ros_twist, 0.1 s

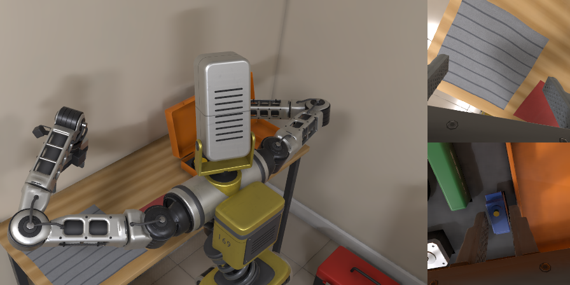R 335 -361 50, 0 0 -100, 4 -100 0, 25. L 370 286 288, 19 7 -98, 34 -94 0, 110. Base. Camera -605 719 1208, 55 -57 -61, -69 -72 6

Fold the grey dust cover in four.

right_twist: {linear: {x: 0.000, y: 0.000, z: 0.113}, angular: {x: 0.00, y: 0.00, z: 0.00}}
right_gripper: {position: 0.030}
left_twist: {linear: {x: 0.000, y: 0.000, z: 0.000}, angular: {x: 0.00, y: 0.00, z: 0.00}}
left_gripper: {position: 0.110}
cmd_vel: {linear: {x: 0.000, y: 0.000}, angular: {z: 0.00}}
